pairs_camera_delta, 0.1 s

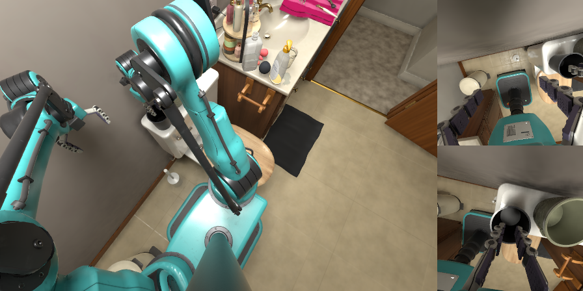R -270 -156 844, 0 36 93, 55 -78 30, 24. L -428 -33 681, 0 36 93, 55 -78 30, 116. Camera 864, 0 -36 -93

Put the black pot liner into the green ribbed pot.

R: position x=+2 y=+8 z=+20 | L: position x=+0 y=+0 z=+0 rotation rx=+0.1 ry=+0.0 rz=+0.0
